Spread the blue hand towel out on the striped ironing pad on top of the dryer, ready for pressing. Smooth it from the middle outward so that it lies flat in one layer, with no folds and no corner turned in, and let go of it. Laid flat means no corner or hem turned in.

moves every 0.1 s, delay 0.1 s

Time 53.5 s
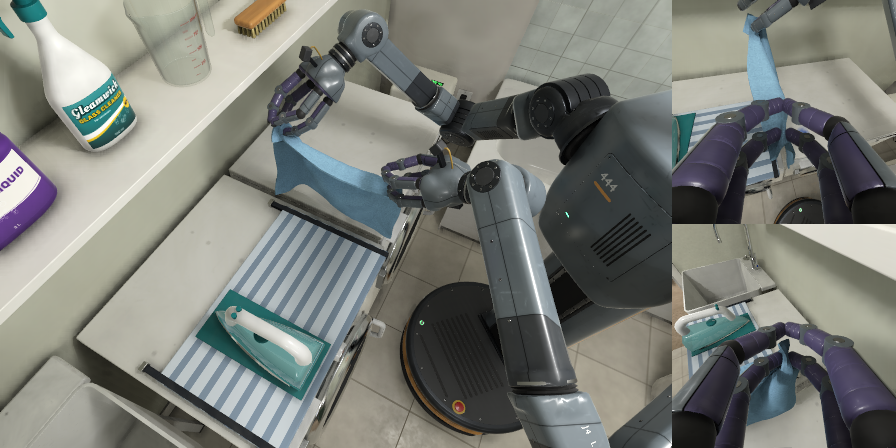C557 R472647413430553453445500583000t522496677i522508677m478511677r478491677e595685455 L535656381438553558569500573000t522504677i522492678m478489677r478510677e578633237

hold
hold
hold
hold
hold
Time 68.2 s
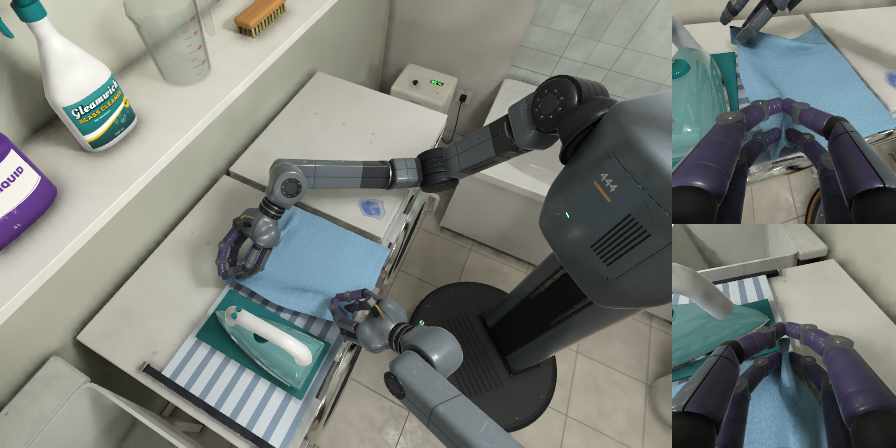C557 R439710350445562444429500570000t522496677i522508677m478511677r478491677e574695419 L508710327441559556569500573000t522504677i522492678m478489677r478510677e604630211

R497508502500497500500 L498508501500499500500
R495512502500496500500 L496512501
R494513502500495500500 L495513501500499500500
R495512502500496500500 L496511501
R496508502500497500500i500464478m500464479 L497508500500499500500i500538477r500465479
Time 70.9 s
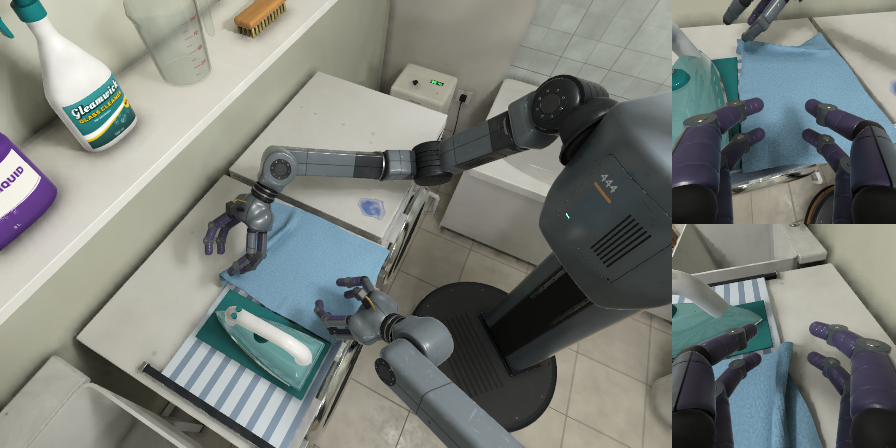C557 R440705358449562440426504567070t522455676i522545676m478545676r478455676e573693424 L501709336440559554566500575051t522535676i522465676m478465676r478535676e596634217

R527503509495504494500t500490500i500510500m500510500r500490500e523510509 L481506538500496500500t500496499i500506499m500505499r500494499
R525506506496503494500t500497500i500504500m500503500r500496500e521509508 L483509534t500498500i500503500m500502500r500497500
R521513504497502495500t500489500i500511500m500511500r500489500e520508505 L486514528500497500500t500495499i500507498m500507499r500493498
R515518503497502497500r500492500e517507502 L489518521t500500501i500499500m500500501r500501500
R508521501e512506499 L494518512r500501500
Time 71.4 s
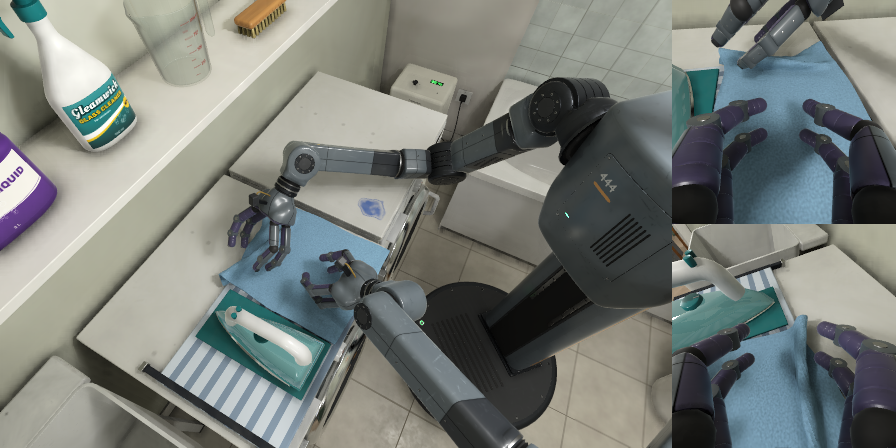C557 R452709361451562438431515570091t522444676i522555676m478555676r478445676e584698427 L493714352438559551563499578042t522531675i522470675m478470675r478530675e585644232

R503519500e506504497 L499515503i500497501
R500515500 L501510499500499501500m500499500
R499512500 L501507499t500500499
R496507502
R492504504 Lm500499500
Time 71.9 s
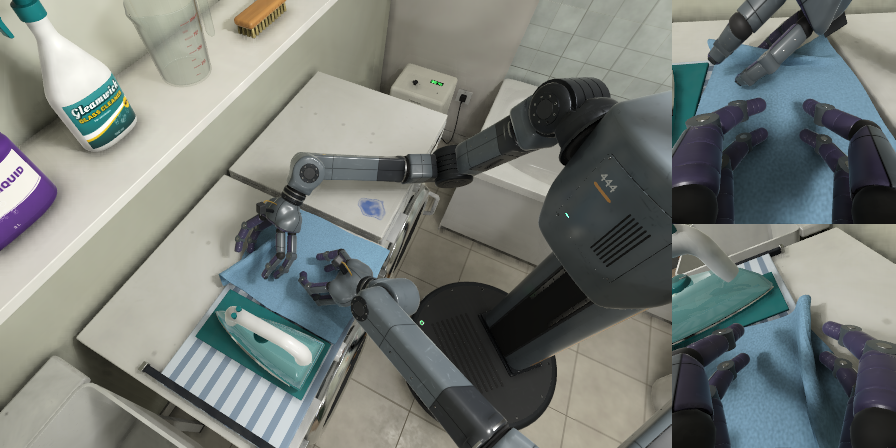C557 R453717361451561438431516570099t522441676i522559676m478559676r478441676e586699426 L492719354436558550562500578045t522532676i522468676m478469676r478532676e585648233

R490507504500500499500
R491509503m500502500
R492509503 Lr500501501
R491507503
R490503504 Lr500501501
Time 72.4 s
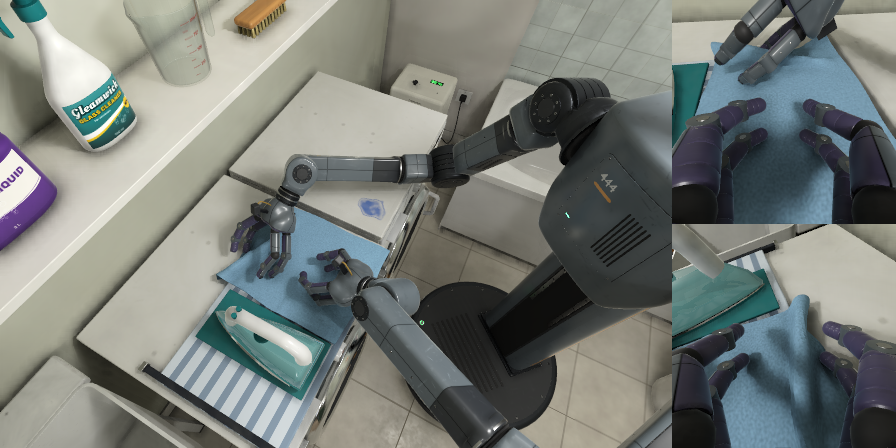C557 R448721364451562438431516570099t522441676i522559676m478559676r478441676e583698425 L492719354436558550562500578045t522532676i522468676m478468676r478531676e585648233

R489502505 Lm500499500r500502501
R489502504
R490502503
hold
hold
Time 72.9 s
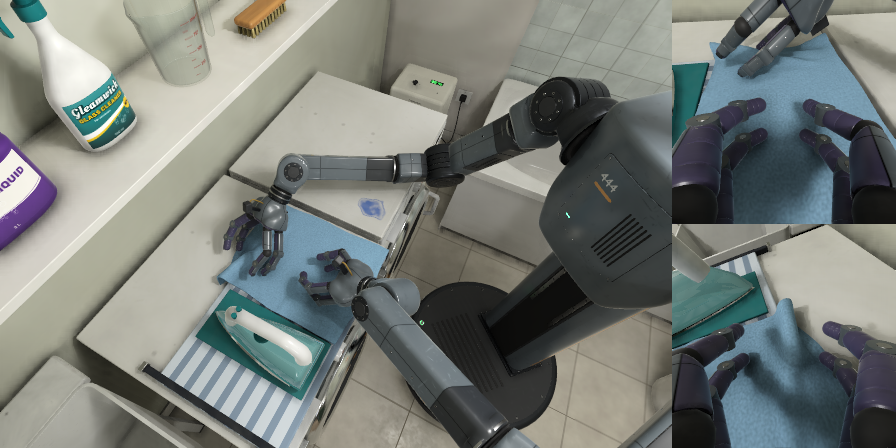C557 R443721366451562438431516570099t522441676i522559676m478558676r478441676e579696425 L492719354436558550562500578045t522532676i522468676m478468676r478531676e585648233

Rm500503500
hold
Lm500498501
Rm500504501 Lr500503500
R499499500
R498493499m500503500e497499497
R496486496t500501500r500501500e493498496
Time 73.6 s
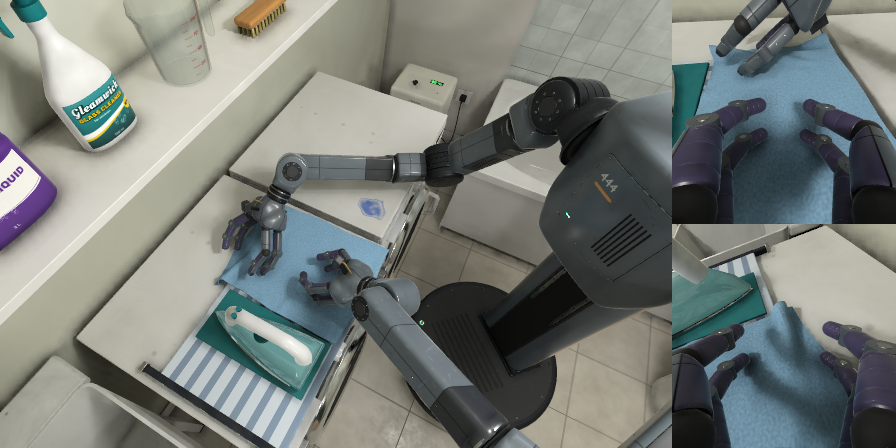C557 R443720366451562438431516571099t522441676i522559676m478561677r478441676e578696424 L492719354436558550562500579045t522532676i522468676m478468676r478532675e585648233

R493478489499498499500t500508500i500490500m500489500r500511500e486494495 Lr500503501
R491477482499496499500t500505500i500496500m500496500r500505500e480491493
R489481475499496498500i500496500m500496500r500505500e478490488
R489490470499496498500t500505500i500496500m500496500r500504500e479491484 Lr500503501
R490501472499496499500e484494483
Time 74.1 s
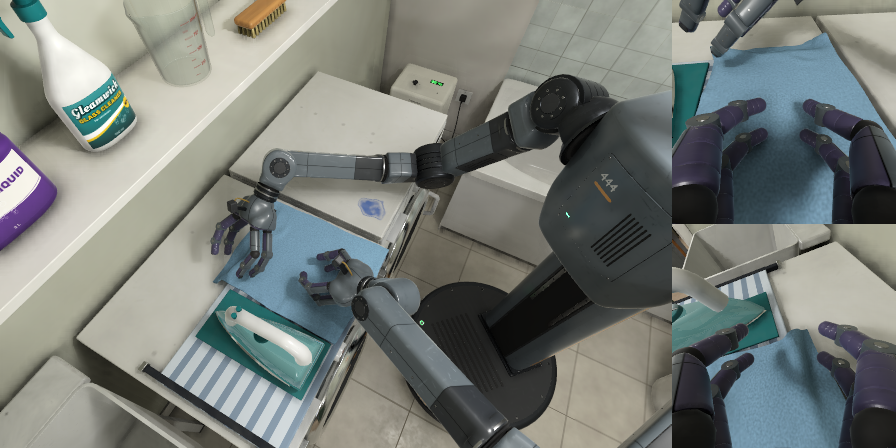C557 R438710355457562434427519566087t522447676i522553676m478555676r478448676e568692419 L492719354436558550562500579045t522532676i522468676m478468676r478532676e585648233

R493512479499497499500t500502500
R496516489t500502500i500498500m500496500 Lm500497501
R498515497t500504499i500494499m500495499r500506499
R499515500t500500499i500499500m500500499r500501500
R498514501t500500499m500499500
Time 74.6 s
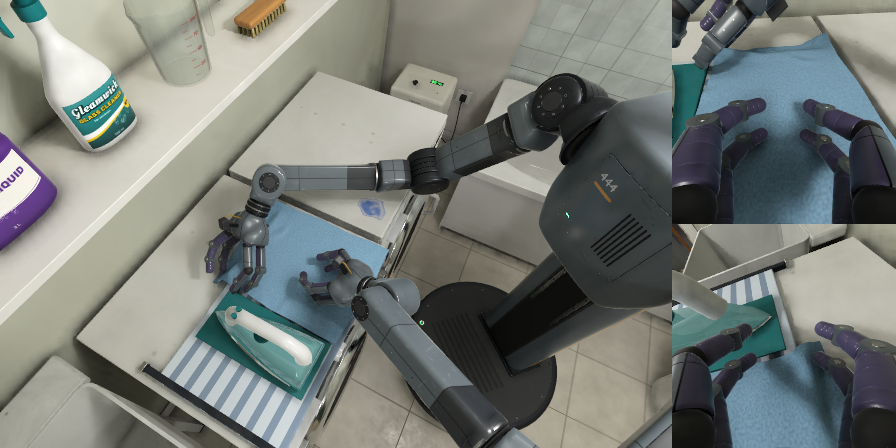C557 R436718349459562433426520564076t522452676i522547676m478549676r478454676e566691415 L492719354436558550562500579045t522532676i522468676m478468676r478532676e585648233

R496512501t500499500i500502500
R494509502r500498500
R493505504r500499500
R492503505 Lr500504502
R491502505
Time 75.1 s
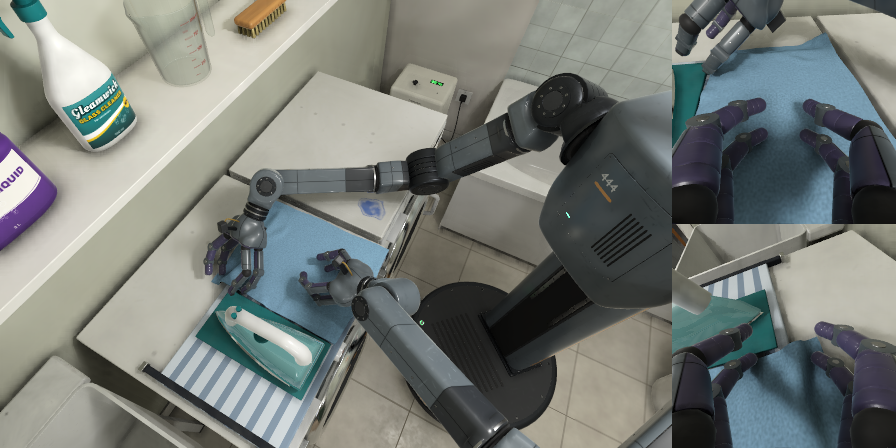C557 R433721351459561433426520564078t522451676i522549676m478546676r478452676e564690414 L492719354436558550562500579045t522532676i522468676m478468676r478532676e585648233

R492502504m500503500 Lr500504501
R495502502
R498502501m500504500 Lm500497501
hold
Rm500505500 Lm500496500
R499500500t500501500i500499500m500502500r500501500
R499492500
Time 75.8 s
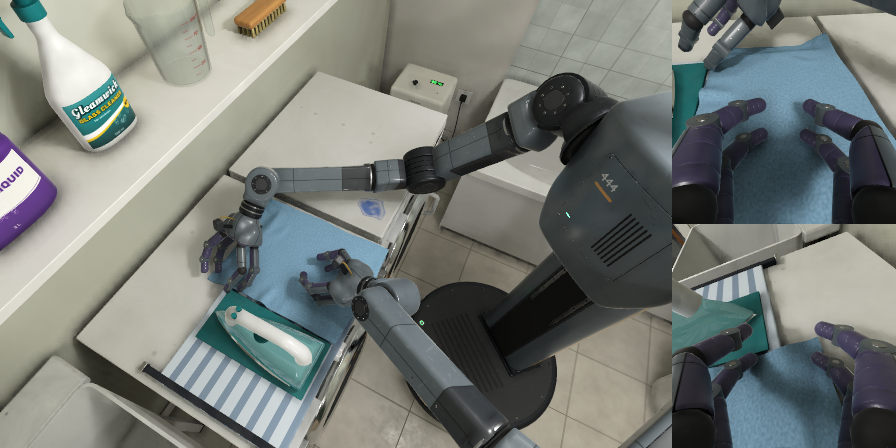C557 R431721351459561433426520564078t522451676i522549676m478547675r478452676e562689414 L492719354436558550562500579045t522532676i522468676m478468676r478532676e585648233

R503484503500500500500t500505500i500495500m500495500r500505500e503502503
R515481511501501502500e516509512
R528483518502503504500t500510500i500490500m500490500r500510500e530516522
R536488523502504505500t500504500i500494499m500495500r500506499e540518527
R539493526503504506500t500501500i500499500m500499500r500501500e545517528 Lm500497501
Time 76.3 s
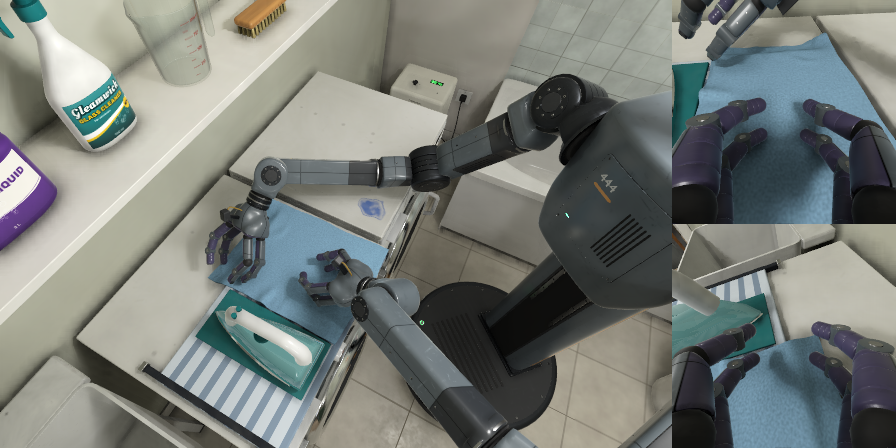C557 R441713359453561437428514568061t522460676i522540676m478540676r478460676e574695422 L492719354436558550562500578045t522532676i522468676m478468675r478532676e585648233

R541497526503504506500t500505500i500495500m500495500r500505500e548514527 L500504500
R541499524503504505500t500511500i500490500m500489500r500511500e549510525
R540502520504505504500t500512500i500488500r500512500e548507521
R536506517504506504500t500511500i500488500m500488500r500512500e545505516
R528514514503505503500t500504499i500494499m500495499r500506499e539504510
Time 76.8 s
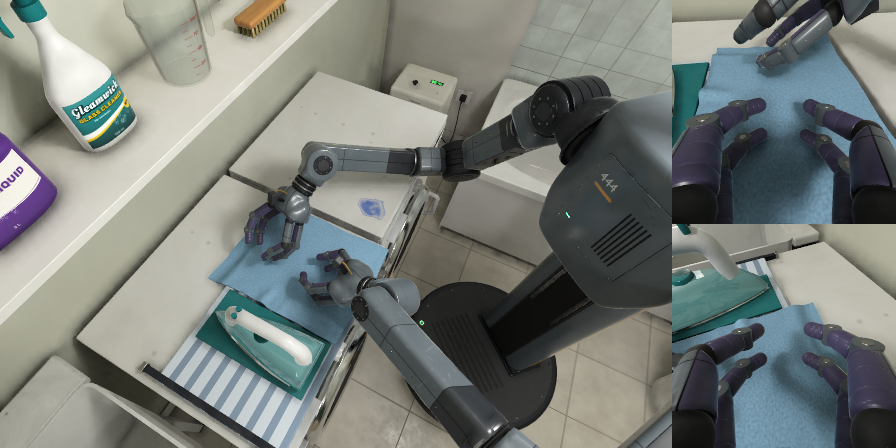C557 R461712370442560445433503574041t522470676i522531676m478531676r478470676e601700434 L492719354436558550562500579045t522532676i522468676m478468676r478532676e585648233

R519518511502503502500t500501500i500499500m500500501r500501500e529503504
R509517507t500502499i500497499m500497499r500503499e516502501
R502513507t500511497i500485496m500485496r500515496e506500501
R496506516t500502500i500498500m500497500r500502500e501498504 Lm500497502
R494502527t500506499i500491498m500490498r500509498e499496507
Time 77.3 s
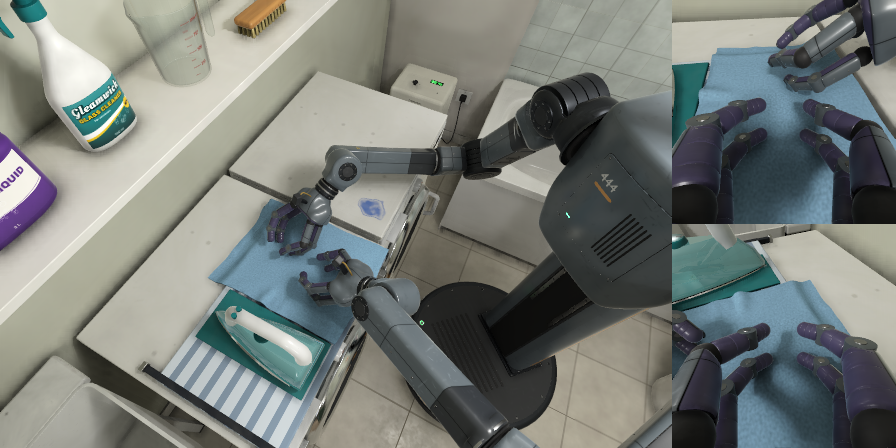C557 R467719377438560449436500577019t522480674i522518673m478519673r478482674e609701436 L492719354436558550562500579045t522532676i522468676m478468676r478532676e585648233

R493501532t500495503i500506503m500506503r500493503e498495509
R493501532t500497502m500506502r500494502e498495509 Lm500497501
R493501531i500506502r500492502e498496508
R493502529m500506501r500496501e497496506
R494502524e497497505 Lm500497500
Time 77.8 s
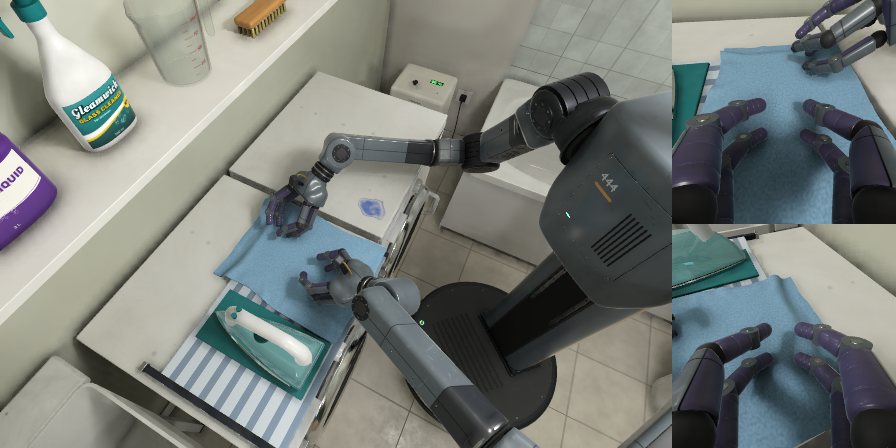C557 R464719392438560449436500577029t522476676i522524676m478523676r478471677e608698440 L492719354436558550562500579045t522532676i522468676m478468677r478532676e585648233

R496499515m500504501r500502500e497497504 Lr500504500
R497493503r500505499e496498503
R497487490m500501501r500506499e494499501
R498487475m500498500r500504499e492501497
R498490464m500497499e490502493
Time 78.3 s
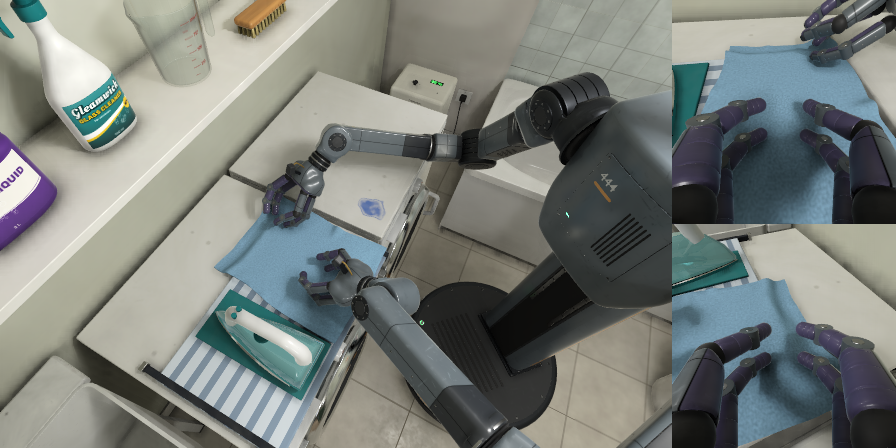C557 R463716394438560449436500577030t522476676i522525676m478528677r478474677e606698441 L492719354436558550562500579045t522532676i522468676m478468676r478532675e585648233

R497496457e489504489 Lr500504501
R498499460e490504488
R499500478e495503492
R499499494
hold
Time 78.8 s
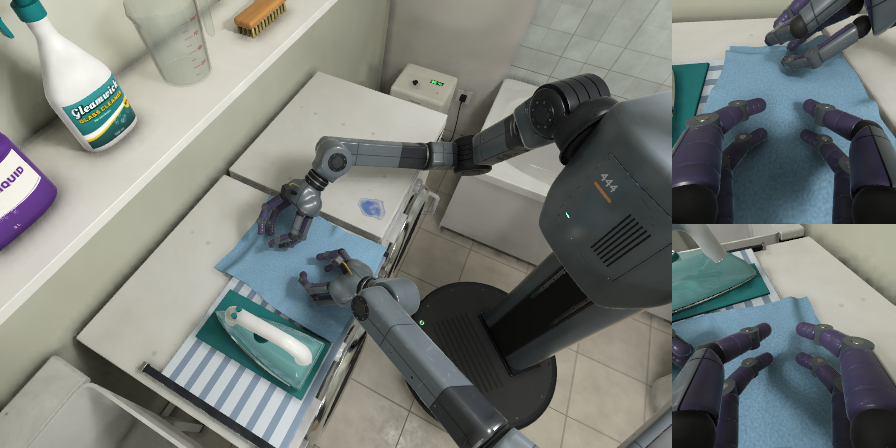C557 R461714377438560449436500577030t522476676i522525676m478525676r478475676e602699437 L492719354436558550562500579045t522532676i522468676m478468676r478532676e585648233

Lr500504502
R500501494
R499501477
R498502463e490505486
R497507465e491505484 Lr500504501
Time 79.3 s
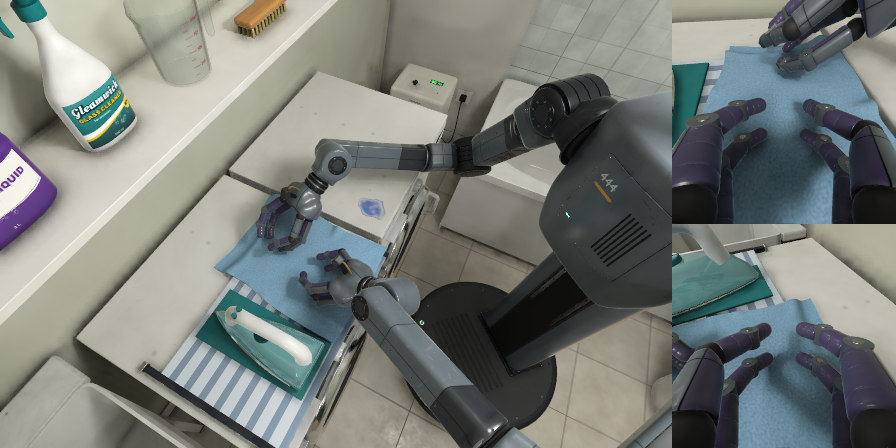C557 R461714371438560449436500577030t522476676i522525676m478525676r478475676e600700434 L492719354436558550562500579045t522532676i522468676m478468676r478532676e585648233

R497512475e495504487
R498513486e499503492
R496511493e498502494
R487507495e489500493
R478503493e480498490
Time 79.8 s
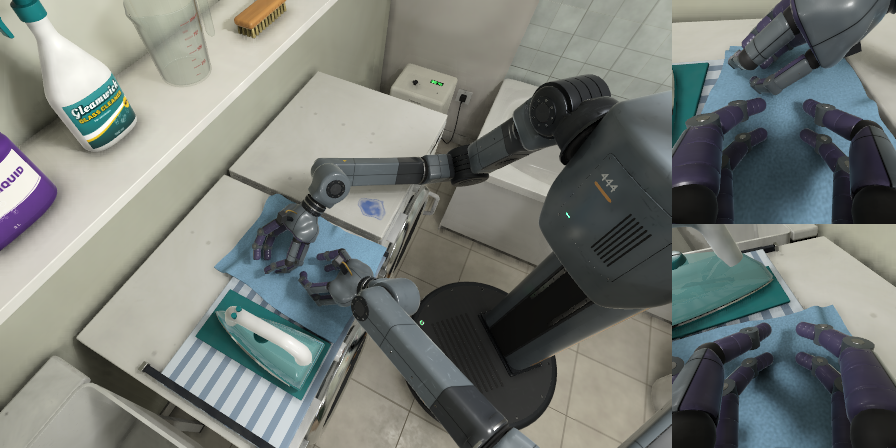C557 R459719360438560449436500577030t522476676i522525676m478525676r478475676e597701429 L492719354436558550562500578045t522532676i522468676m478468676r478532676e585648233

R474502492e476497488
R473501492e476497488
R473501492e477496488 Lm500498501
R475502493m500502501e479496488 Lr500504500
R480502495e484496490
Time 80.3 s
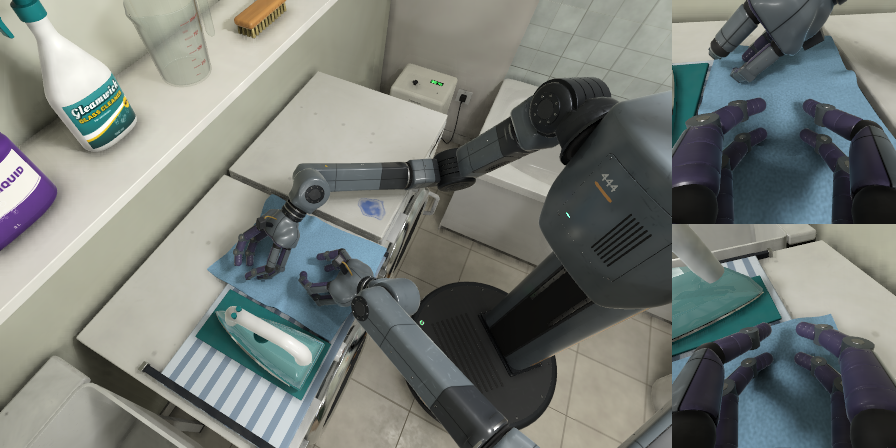C557 R444719356439560449436500577030t522476676i522525676m478523675r478475676e584699422 L492719354436558550562500578045t522532676i522468676m478467676r478532676e585648233

R486502496 L500503499
R492504498m500503502 L500502499m500499500
R497504500r500502500 L503501499
Rm500504502 L509501499
R499505500 L517501498r500502501
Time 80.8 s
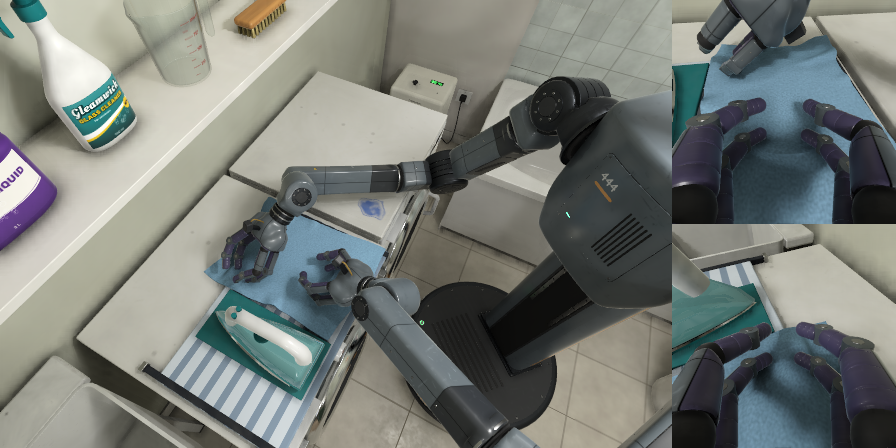C557 R441719355439560449436500577030t522476676i522525676m478523676r478474676e581698421 L493719354436558550562500578045t522532676i522468676m478466677r478534676e586648232

Rm500505501r500503499 L524501497m500501499r500501500
L528501497m500502499r500500501
Rm500505501 L529501496m500503499r500499500
Rm500505501 L529501497r500499500
L529501498r500499500
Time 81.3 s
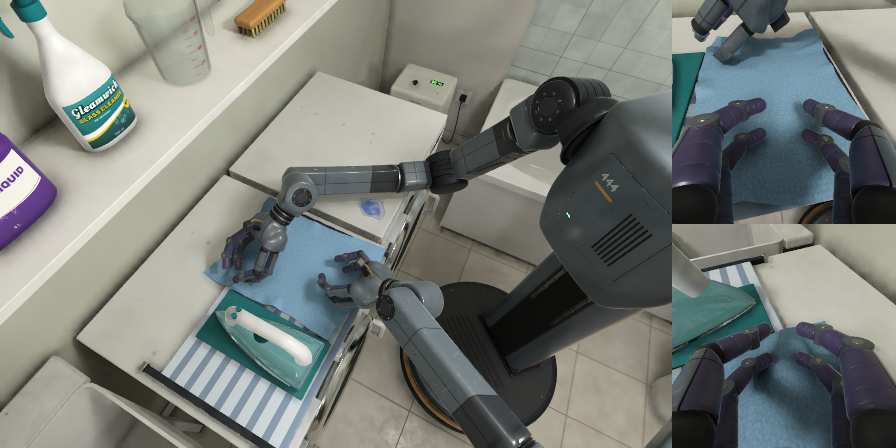C557 R441720355438560449436500577030t522476676i522525676m478524676r478475675e581699421 L507719352436558550562500579045t522532676i522468676m478467676r478534676e594652226

Rm500505501r500502500 L527501497r500499500e512502490
L522501498m500502500
L515501499
hold
Rr500502501 L501501500
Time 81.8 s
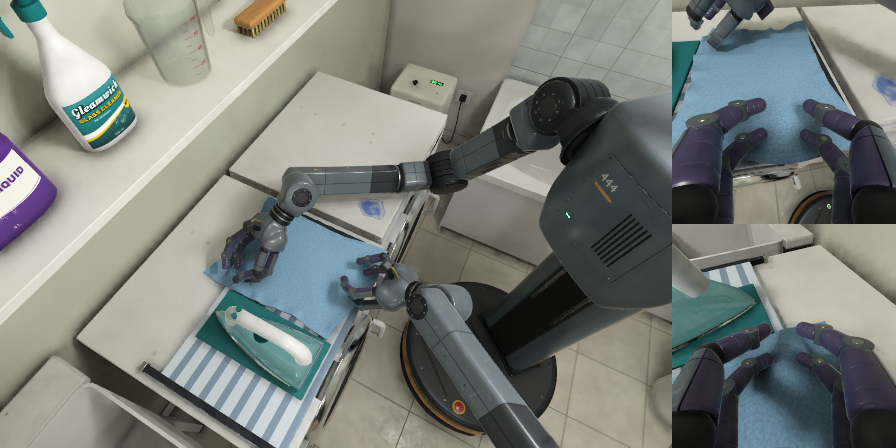C557 R440720355438560449436500577030t522476676i522525676m478525676r478476675e581699421 L519719351436558550562500579045t522532676i522468676m478468676r478532676e599653222

hold
Rm500503501
R500502501 L500498500
R501493501m500502501r500501500 L501490499r500500499
R503480503 L501480498
R508466506m500499500r500500499e499496508 L501469496m500499500
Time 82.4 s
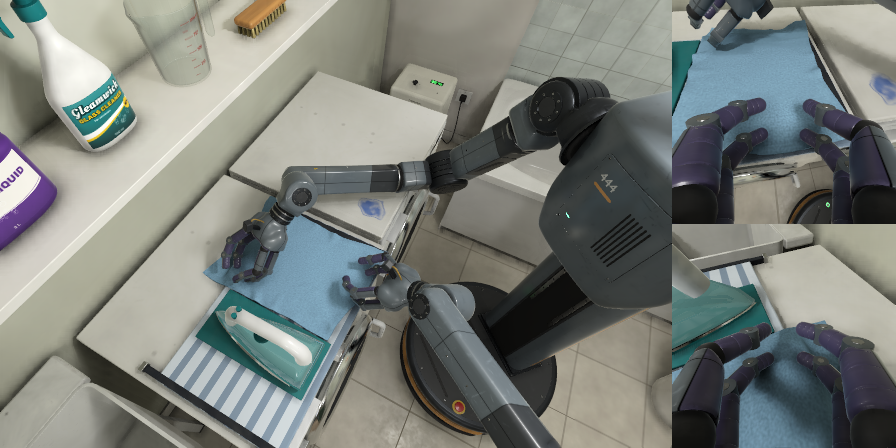C557 R441718355439560449436500577030t522476676i522525676m478527677r478477676e580698422 L519716350436559550562500579045t522532676i522468676m478469676r478532676e599651220

R514459510t500496500i500503500m500501499r500495500e502497511 L503462494t500503500i500497500m500496500r500503500
R521458517r500495500e508497516 L504460490500501500500
R526461524t500496499i500505500m500502499r500494500e513497521 L504463487500501501500t500506501i500494500m500494500r500506501
R530466529499499500500t500495500i500506500m500505500r500493500e519498524 L504467486501501501500t500504500m500495500
R532470532499499501500t500496500r500495500e524499525 L504471485501501501500t500505500i500494500m500494500r500506500
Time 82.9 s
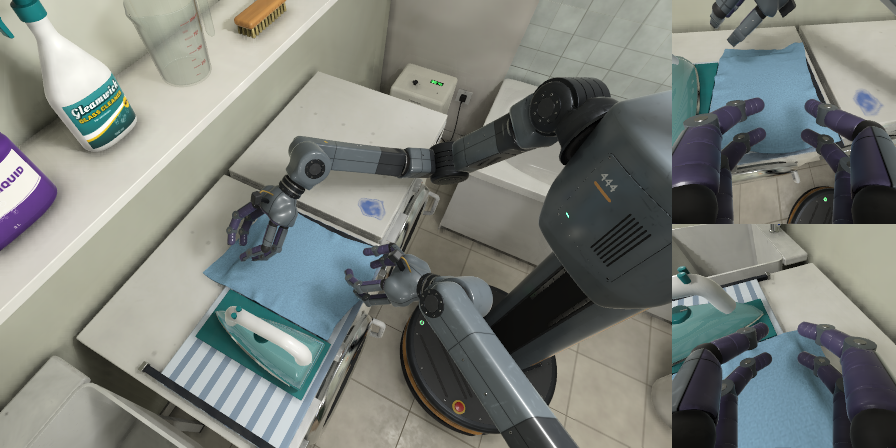C557 R451696364438560449436500577038t522471676i522528676m478529676r478472676e586697432 L521697345436558551563500578054t522537676i522464676m478464676r478536676e603639213

R534474534499500501500t500492500i500509500m500509500r500491500e528499523 L504474484501501501500t500505500i500494500m500494500r500506500
R535478536499500501500t500495500i500505500m500505500r500495500e531499521 L504478484501502501500t500505500m500495500r500505500
R536481537t500489500i500511500m500511500r500489500e534499518 L504482484502502502500t500508500i500493500m500492500r500508500
R536484538499499501500t500496500i500504500m500504500r500496500e535499515 L504484483t500505500i500495500m500495500r500505500
R536486539t500489500i500511500m500511500r500489500e537500511 L504486483501501501500t500509500i500491500m500491500r500510500
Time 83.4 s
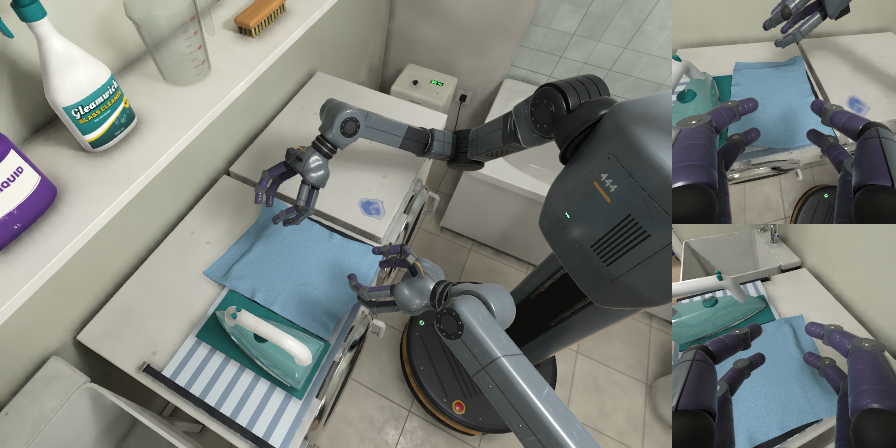C557 R470683383436557448436499577059t522460676i522539676m478539676r478461676e604697442 L523684337436555554564500576070t522545676i522456676m478456676r478544676e613631206

R537488539499500500500t500496500i500504500m500504500r500496500e538500507 L505487483501502502500t500504500i500495500m500495500r500505500
R537490539499500501500t500489500i500512500m500512500r500488500e539500503 L505490483502502502500t500510500i500490500m500490500r500510500
R537492539499500501500t500497500i500504500m500504500r500496500e539500500 L504491483t500504500i500495500m500495500r500505500
R537494540499500501500t500489500i500511500m500511500r500489500e538500497 L504492483501501501500t500511500i500489500m500489500r500511500
R535496538499499501500t500496500i500504500m500504500r500496500e534499495 L504494484502501502500t500504500i500495500m500495500r500505500
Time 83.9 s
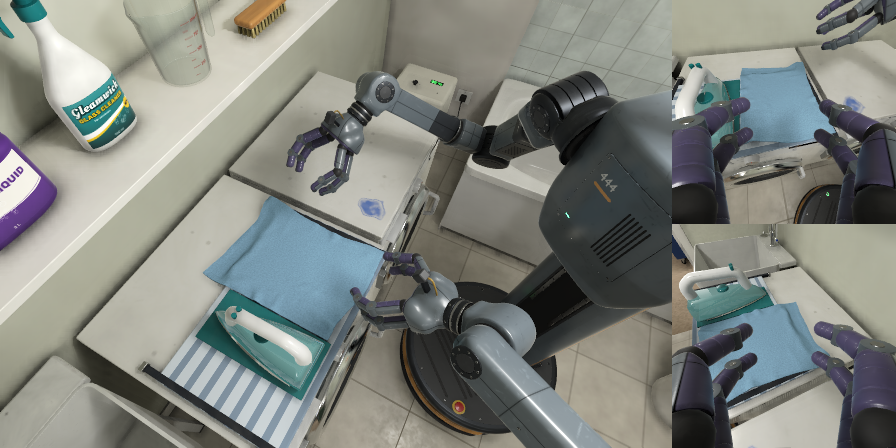C557 R492677407435554447437499577081t522450676i522550676m478550676r478450676e626697442 L526677326436552557566500575092t522556676i522445676m478444676r478556676e625627201

R529497530499499500500t500488500i500512500m500512500r500488500e526499494 L503497487t500509500i500491500m500491500r500509500
R519498521t500490500i500511500m500511500r500489500 L501498491501501501500t500505500
R509500510 L500499495
R502501503500500500500
hold
